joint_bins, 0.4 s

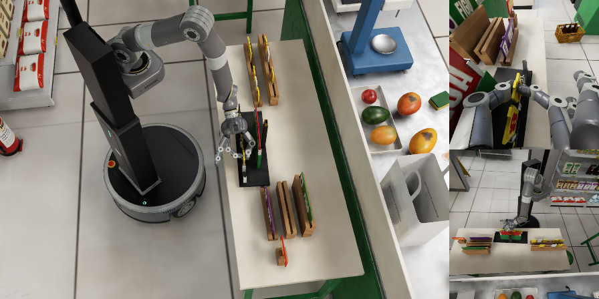R joints 63 48 3 123 79 -58 101, 172 -557 101, -36 -71 -61, -85 51 -10, 0, tips 0 -26 175, 30 103 172, 0 -5 165, -30 103 172. Torso joints 855. Base. Camera -464 -1206 1798, 31 37 -87, 75 -66 -1

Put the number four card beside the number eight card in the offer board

129 131 129 127 127 126 130 0 128 128 128 128 128 128 128 128 128 128 128 128 128 128 128 128
